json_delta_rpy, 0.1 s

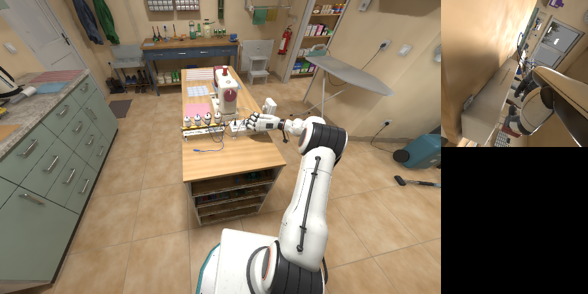R 850 82 84, 84 48 -25, -49 87 3, 12, tips 25 43 155, 25 91 157, 9 61 105, -14 57 94, -30 56 84. Camera 22 168 686, 67 11 -74, 16 -99 0

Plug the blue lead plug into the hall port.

{"arm": {"position": {"x": -11.6, "y": -5.1, "z": 7.1}, "rotation": {"roll": 0.5, "pitch": 0.3, "yaw": -0.5}}}
